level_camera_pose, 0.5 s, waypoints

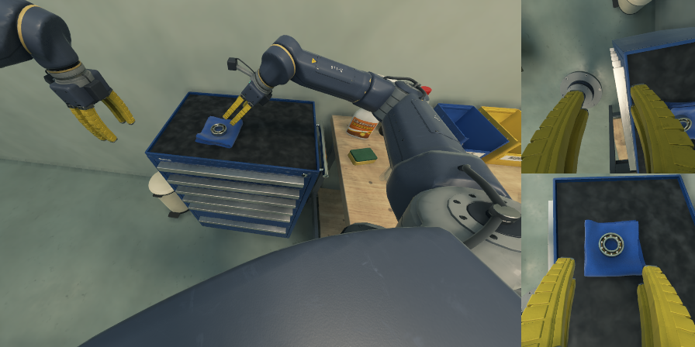R -89 369 542, -61 76 23, 35 -1 94, 84. L -429 346 415, 0 100 0, 21 0 98, 60. Camera 1475, 0 81 59, 100 0 0
R478592386439576523535499594084 L393586354500600500521500598060

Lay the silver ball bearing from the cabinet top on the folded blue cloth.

R494587379439576522534500594084 L393587354500600500521500598060
